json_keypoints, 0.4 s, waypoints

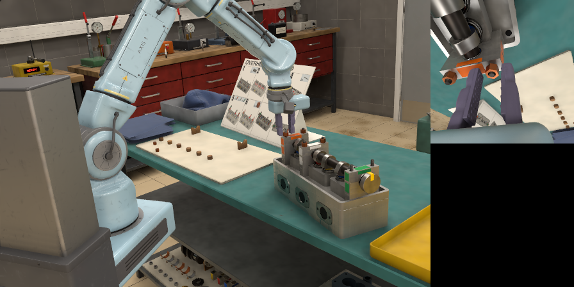R 437 -322 169, 0 -1 -100, -65 76 0, 23. Base. Camera -688 -627 535, 87 39 -32, 38 -92 -9
{"arm": {"points": [437.6, -321.8, 289.1, 451.5, -338.8, 169.2, 423.4, -305.9, 169.0]}, "base": [0.0, 0.0, 0.000]}

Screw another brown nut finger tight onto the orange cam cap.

{"arm": {"points": [433.0, -329.5, 289.3, 454.6, -332.1, 169.3, 411.5, -328.0, 169.3]}}
